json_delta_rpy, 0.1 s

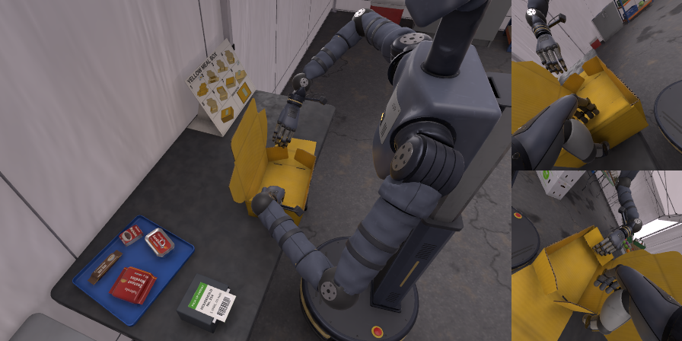R 427 -223 894, 33 8 -94, -11 99 4, 56, tips 15 11 124, 21 82 126, 3 83 126, -12 82 122, -28 85 109. L 393 54 813, 0 -12 -99, 4 99 -12, 54, tips 15 -15 124, 21 -84 125, 4 -85 125, -12 -81 121, -28 -81 110. Base. Camera 272 733 1759, 19 -65 -73, -97 -25 -3

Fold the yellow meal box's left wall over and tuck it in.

{"right": {"position": {"x": -2.4, "y": 1.1, "z": -0.9}, "rotation": {"roll": 0.4, "pitch": 0.5, "yaw": -3.6}}, "left": {"grip": 0.42}}
